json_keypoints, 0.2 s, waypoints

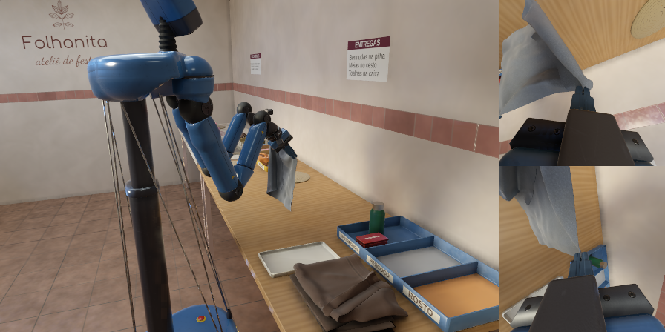R 526 -18 328, 65 3 -76, 76 -5 65, 2. L 536 224 345, 66 -7 -75, 48 81 34, 2. Base. Camera -116 -1397 720, 29 92 -28, 95 -31 -4
{"right": {"points": [448.7, -21.8, 419.7, 518.0, -17.2, 321.3, 534.7, -18.3, 335.3]}, "left": {"points": [456.7, 232.4, 434.3, 541.3, 232.5, 348.5, 530.9, 214.7, 341.0]}, "base": [0.0, 0.0, 0.000]}

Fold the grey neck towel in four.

{"right": {"points": [449.5, -20.3, 424.6, 519.3, -19.3, 326.4, 534.8, -19.8, 339.6]}, "left": {"points": [457.5, 231.7, 430.1, 539.1, 233.5, 341.6, 530.6, 216.4, 335.6]}, "base": [0.0, -0.1, 0.000]}
